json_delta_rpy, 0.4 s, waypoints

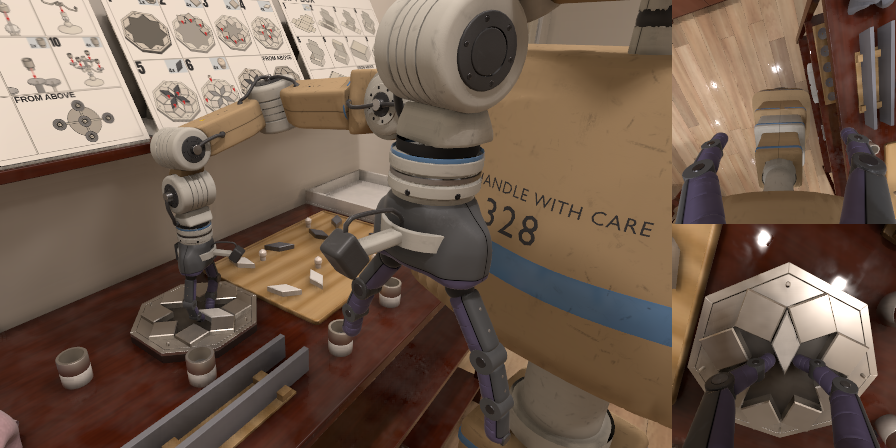R 248 -552 793, 0 0 -100, 79 61 0, 20, tips 0 -18 146, 0 18 147. L 284 -32 1032, 0 0 -100, 0 -100 0, 126, tips 0 75 146, 0 -74 147. Base. Camera 513 140 1276, -59 -70 -40, -77 64 1

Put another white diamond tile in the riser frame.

{"right": {"position": {"x": -4.2, "y": 5.0, "z": 0.8}, "rotation": {"roll": 0.0, "pitch": -0.4, "yaw": -0.5}, "thumb": {"thumb_x": 0.0, "thumb_y": -0.3, "thumb_z": 0.4}, "index": {"index_x": 0.0, "index_y": 0.4, "index_z": 0.1}}, "left": {"position": {"x": 0.1, "y": 0.1, "z": -0.1}, "rotation": {"roll": 0.1, "pitch": 0.0, "yaw": 0.0}}}
